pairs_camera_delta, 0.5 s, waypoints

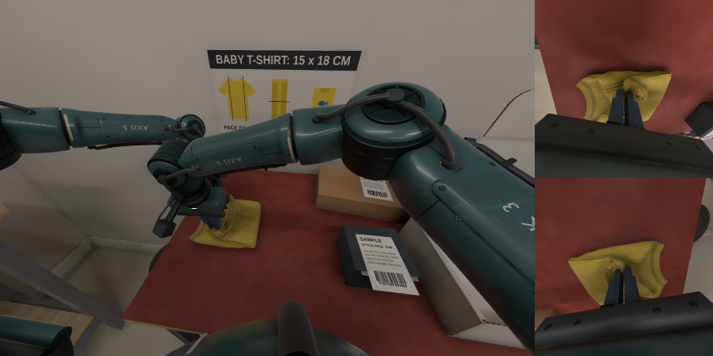R -134 115 449, 10 68 73, -99 -1 15, 4. L -134 59 523, 28 86 42, 95 -17 -28, 4. Base. Head 7 38. Camera 422, 0 -79 -61

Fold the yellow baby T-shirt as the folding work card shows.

R: position x=-6 y=+3 z=+4 rotation rx=+0.0 ry=+0.3 rz=-0.4 grip=+2 | L: position x=-6 y=+4 z=+3 rotation rx=+0.0 ry=+0.2 rz=-0.3 grip=+2
